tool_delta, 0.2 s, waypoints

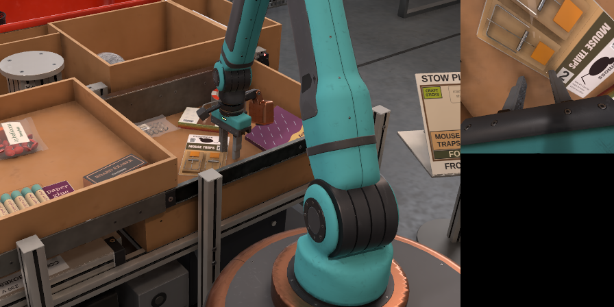R 25 874 1465, 0 100 0, -66 0 75, 40. Base. Camera 891, 2 52 86, 100 -3 0

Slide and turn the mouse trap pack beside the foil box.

R530482500500500479500 B499500500
